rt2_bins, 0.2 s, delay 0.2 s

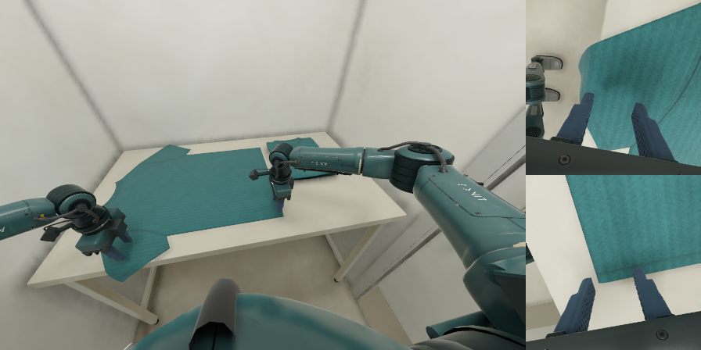R 512 -148 54, 0 1 -100, 100 0 0, 45. L 435 340 53, 0 0 -100, 100 -1 0, 45. Base. Head -11 41. Camera 112 -16 551, 74 -14 -65, -19 -98 0

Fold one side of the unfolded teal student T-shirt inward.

0 129 127 121 128 128 128 151 131 128 120 130 129 130 151 128 128 128 128 128
